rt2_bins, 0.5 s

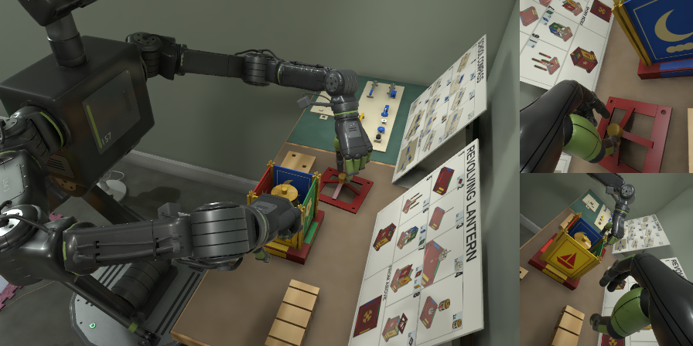R 577 -208 986, 12 20 -97, 4 98 21, 41, tips 15 19 124, 24 75 126, 7 75 125, -10 40 66, -22 39 60. L 620 176 843, 0 0 -100, -60 80 0, 15, tips 15 -27 124, 16 -69 125, 6 -43 73, -10 -40 65, -21 -39 59. Base. Camera 747 -643 1540, -30 70 -65, 92 38 -2

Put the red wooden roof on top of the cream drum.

0 128 128 128 128 128 128 145 128 128 128 128 128 128 128 128 128 128 128 128 128 128 128 129 129 116 128 128 128 207 128 132 129 127 127 129 128 128 129 128 128 129 128 128 128 128 128 128
